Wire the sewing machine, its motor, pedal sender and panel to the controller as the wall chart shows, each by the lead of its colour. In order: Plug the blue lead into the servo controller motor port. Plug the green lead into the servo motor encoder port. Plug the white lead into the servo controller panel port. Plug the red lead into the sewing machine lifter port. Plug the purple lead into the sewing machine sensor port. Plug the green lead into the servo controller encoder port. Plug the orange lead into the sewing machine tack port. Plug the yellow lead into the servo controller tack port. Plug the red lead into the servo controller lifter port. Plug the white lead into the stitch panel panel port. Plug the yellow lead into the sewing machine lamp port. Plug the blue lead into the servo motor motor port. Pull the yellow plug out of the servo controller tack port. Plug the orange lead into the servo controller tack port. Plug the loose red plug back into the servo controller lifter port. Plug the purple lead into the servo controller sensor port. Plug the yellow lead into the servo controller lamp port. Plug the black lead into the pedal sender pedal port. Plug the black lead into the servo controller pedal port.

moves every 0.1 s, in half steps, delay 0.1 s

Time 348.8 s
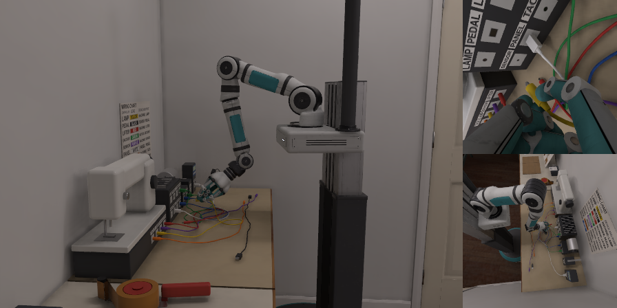C509 R465617681426564479565563457024t500524614i509494643m484482582r491508644l484495647e497477700

R534496439500464496500
R532500438500462496500
R532506438501462498500
R532512438501464498500
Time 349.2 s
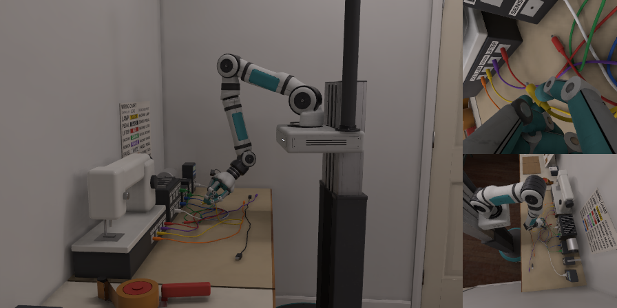C509 R473617665437566459576561480024t500524614i509494643m484482582r492508644l484495647e496476697

R531518437501464498500
R529522436501464498500
R528530434502464496500
R527540435503466497500
